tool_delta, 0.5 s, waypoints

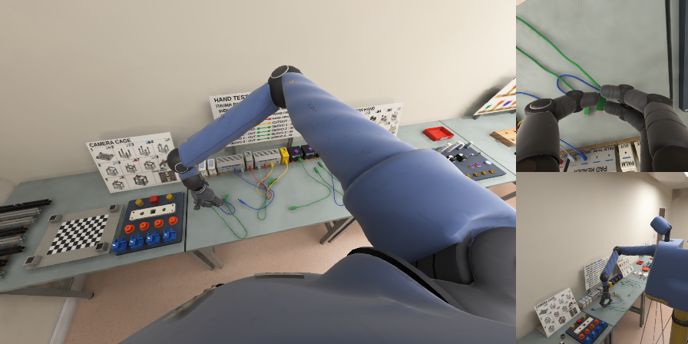R -242 808 416, 6 99 10, -98 4 21, 3, tips 0 -15 159, 15 6 158, -15 14 162. Base. Head -12 52. Camera 880, 0 79 61, 100 0 0

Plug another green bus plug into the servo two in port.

R473483310501506525497t500507496i500500500m500489493 B500500500
